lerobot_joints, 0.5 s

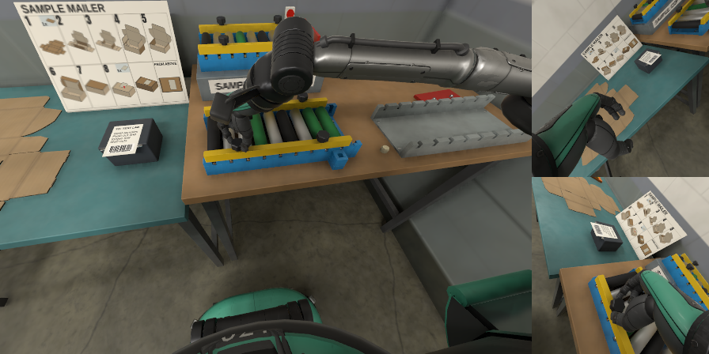R joints 104 44 -91 122 69 -62 43, 460 -12 945, 0 0 -100, 76 64 0, 14, tips 13 26 125, 16 65 126, 7 45 70, -10 42 62, -22 41 56. L joints 141 123 -86 108 97 -100 -23, 274 559 1063, 1 0 -100, -98 19 -1, 46, tips 15 -16 124, 24 -78 126, 7 -77 125, -10 -40 66, -22 -39 59. Torso joints 206. Base. Head -10 45. Camera 152 -14 1243, 57 -12 -81, -17 -98 3
{"right_j1.pos": 104.1, "right_j2.pos": 44.3, "right_j3.pos": -90.8, "right_j4.pos": 121.5, "right_j5.pos": 69.2, "right_j6.pos": -61.5, "right_j7.pos": 43.3, "right_grip.pos": 15, "right_thumb_x.pos": 13.3, "right_thumb_y.pos": 25.9, "right_thumb_z.pos": 124.8, "right_index_x.pos": 16.3, "right_index_y.pos": 65.1, "right_index_z.pos": 125.6, "right_middle_x.pos": 6.8, "right_middle_y.pos": 45.0, "right_middle_z.pos": 69.6, "right_ring_x.pos": -9.8, "right_ring_y.pos": 41.9, "right_ring_z.pos": 61.9, "right_little_x.pos": -21.7, "right_little_y.pos": 40.7, "right_little_z.pos": 56.2, "left_j1.pos": 141.5, "left_j2.pos": 122.8, "left_j3.pos": -85.7, "left_j4.pos": 108.0, "left_j5.pos": 96.8, "left_j6.pos": -100.3, "left_j7.pos": -22.7, "left_grip.pos": 48, "left_thumb_x.pos": 15.2, "left_thumb_y.pos": -16.3, "left_thumb_z.pos": 124.3, "left_index_x.pos": 24.4, "left_index_y.pos": -77.7, "left_index_z.pos": 125.8, "left_middle_x.pos": 6.5, "left_middle_y.pos": -77.0, "left_middle_z.pos": 125.1, "left_ring_x.pos": -9.7, "left_ring_y.pos": -40.0, "left_ring_z.pos": 66.0, "left_little_x.pos": -21.6, "left_little_y.pos": -38.7, "left_little_z.pos": 59.3, "t1.pos": 206.0, "forward.pos": 0.0, "left.pos": 0.0, "turn_left.pos": 0.0, "pan.pos": -10.0, "tilt.pos": 44.9}

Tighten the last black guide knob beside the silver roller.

{"right_j1.pos": 104.1, "right_j2.pos": 44.3, "right_j3.pos": -90.8, "right_j4.pos": 121.5, "right_j5.pos": 69.2, "right_j6.pos": -61.6, "right_j7.pos": 43.4, "right_grip.pos": 20, "right_thumb_x.pos": 8.6, "right_thumb_y.pos": 23.3, "right_thumb_z.pos": 124.5, "right_index_x.pos": 21.4, "right_index_y.pos": 68.5, "right_index_z.pos": 125.7, "right_middle_x.pos": 6.8, "right_middle_y.pos": 44.9, "right_middle_z.pos": 69.6, "right_ring_x.pos": -9.9, "right_ring_y.pos": 41.9, "right_ring_z.pos": 61.5, "right_little_x.pos": -21.4, "right_little_y.pos": 40.7, "right_little_z.pos": 55.7, "left_j1.pos": 141.5, "left_j2.pos": 122.8, "left_j3.pos": -85.7, "left_j4.pos": 108.0, "left_j5.pos": 96.8, "left_j6.pos": -100.3, "left_j7.pos": -22.7, "left_grip.pos": 48, "left_thumb_x.pos": 15.4, "left_thumb_y.pos": -16.9, "left_thumb_z.pos": 124.3, "left_index_x.pos": 24.4, "left_index_y.pos": -77.8, "left_index_z.pos": 125.8, "left_middle_x.pos": 6.5, "left_middle_y.pos": -76.9, "left_middle_z.pos": 125.1, "left_ring_x.pos": -9.7, "left_ring_y.pos": -40.0, "left_ring_z.pos": 65.9, "left_little_x.pos": -21.3, "left_little_y.pos": -38.8, "left_little_z.pos": 58.6, "t1.pos": 206.0, "forward.pos": 0.0, "left.pos": 0.0, "turn_left.pos": 0.0, "pan.pos": -10.1, "tilt.pos": 44.9}
